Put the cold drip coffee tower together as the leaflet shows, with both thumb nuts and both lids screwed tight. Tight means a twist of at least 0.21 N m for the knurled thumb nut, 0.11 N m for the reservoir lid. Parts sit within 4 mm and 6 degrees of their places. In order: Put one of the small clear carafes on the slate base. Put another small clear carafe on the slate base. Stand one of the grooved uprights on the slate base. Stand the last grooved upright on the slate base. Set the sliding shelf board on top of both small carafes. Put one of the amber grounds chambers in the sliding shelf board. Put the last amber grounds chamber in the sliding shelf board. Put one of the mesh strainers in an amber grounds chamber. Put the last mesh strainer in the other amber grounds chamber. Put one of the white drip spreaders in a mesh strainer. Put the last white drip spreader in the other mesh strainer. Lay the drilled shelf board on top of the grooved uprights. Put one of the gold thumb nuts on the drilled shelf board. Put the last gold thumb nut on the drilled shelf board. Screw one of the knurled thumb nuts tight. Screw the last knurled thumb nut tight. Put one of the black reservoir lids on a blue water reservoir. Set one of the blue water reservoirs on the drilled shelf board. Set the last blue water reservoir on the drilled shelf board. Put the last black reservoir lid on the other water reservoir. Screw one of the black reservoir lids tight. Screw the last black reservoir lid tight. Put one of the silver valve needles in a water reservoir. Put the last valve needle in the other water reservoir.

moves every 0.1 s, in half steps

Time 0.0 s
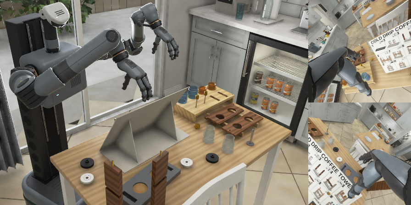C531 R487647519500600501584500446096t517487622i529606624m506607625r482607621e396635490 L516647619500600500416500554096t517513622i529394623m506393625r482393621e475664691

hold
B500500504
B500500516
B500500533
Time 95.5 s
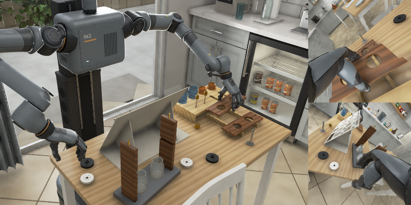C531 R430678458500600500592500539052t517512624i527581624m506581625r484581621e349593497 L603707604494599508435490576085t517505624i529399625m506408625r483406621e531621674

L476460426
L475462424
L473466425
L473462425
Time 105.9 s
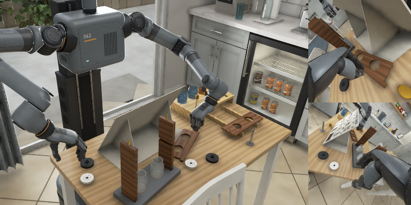C531 R430678458500600500592500538052t517512624i527581624m506581625r484581621e349593497 L556716557500600501579499561000t517461624i524448625m506448625r487460567e539644644

L460530520t500495498i500503498m500503498r500500499
L467528516t501493498i500504498r500500497
L474528511t501493498m500503499
L479526507m500502499r500500497
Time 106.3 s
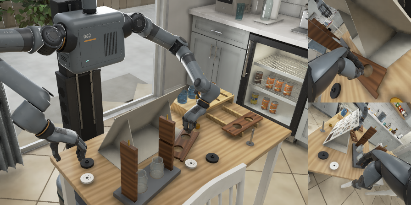C531 R430678458500600500592500539052t517512624i527581624m506581625r484581621e349593497 L549722560500600501579499561000t517459623i524448624m506450624r487460564e536646649

L485522505r500500497
L491516503r500500497
L495512504r500500497
L497506503r500500497
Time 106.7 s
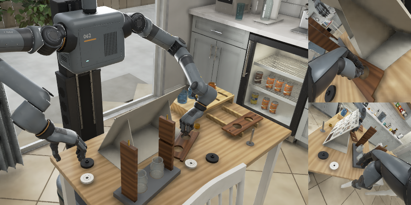C531 R430678458500600500592500539052t517512624i527581624m506581625r484581621e349593497 L547726561500600501579499561000t517459623i524448625m506450624r487460561e535648649

Lr500499498
L500500500
Lr500499499
Lr500499499
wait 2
L502502499
L506506498
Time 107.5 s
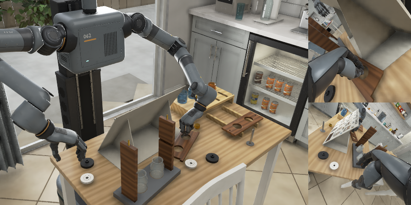C531 R430678458500600500592500539052t517512624i527581624m506581625r484581621e349593497 L547726561500600501579499561000t517459623i524448625m506450624r487458558e535648649

L504508499
L502510499
L500510500
L499508498
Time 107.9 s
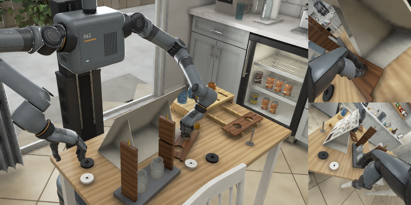C531 R430678458500600500592500539052t517512624i527581624m506581625r484581621e349593497 L547728561500600501579499561000t517459623i524448625m506450624r487458558e535649648

L500508500
L500506500
L500506500
L500506500
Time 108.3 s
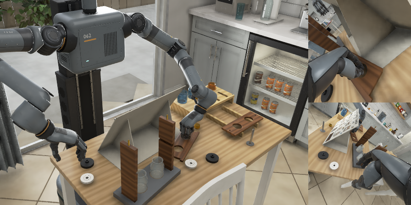C531 R430678458500600500592500539052t517512624i527581624m506581625r484581621e349593497 L547730561500600501579499561000t517459623i524448625m506450624r487458558e534649648

L500506500
L500504500
L500504500
L500504500
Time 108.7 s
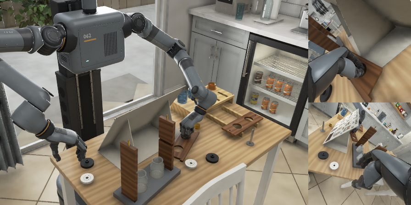C531 R430678458500600500592500539052t517512624i527581624m506581625r484581621e349593497 L547731561500600501579499561000t517459623i524448625m506450624r487458558e534650647

hold
L502502499
L502504499
L500506500
L500500500
hold
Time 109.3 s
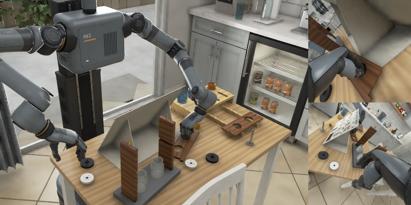C531 R430678458500600500592500539052t517512624i527581624m506581625r484581621e349593497 L547731561501600501579499561000t517459623i524448625m506450624r487458558e534650647

hold
hold
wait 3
L502500499
L504498499
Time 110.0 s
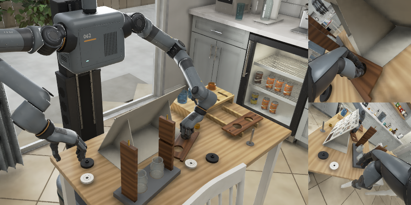C531 R430678458500600500592500539052t517512624i527581624m506581625r484581621e349593497 L548731561500600501579499561000t517459623i524448625m506450624r487458558e534650647

L507498495
L508500493
L508500493
L509500495
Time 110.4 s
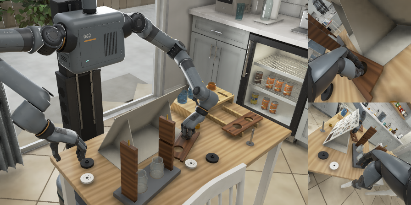C531 R430678458500600500592500539052t517512624i527581624m506581625r484581621e349593497 L549731560500600501579499561000t517459623i524448625m506450624r487458558e535650645

L511500496
L511500494
L511500494
L511500494
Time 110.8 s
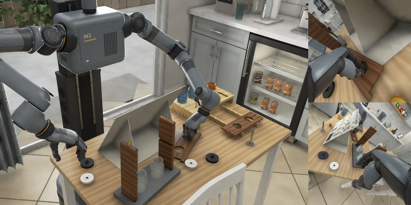C531 R430678458500600500592500539052t517512624i527581624m506581625r484581621e349593497 L551731559500600501579499561000t517459623i524448625m506450624r487458558e535651643

L511500494
L508500493
L509500495
L511500494
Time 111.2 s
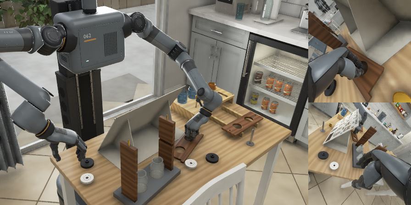C531 R430678458500600500592500539052t517512624i527581624m506581625r484581621e349593497 L553731557500600501579499561000t517459623i524448625m506450624r487458558e535651641

L511500494
L511498494
L509498495
L509500495
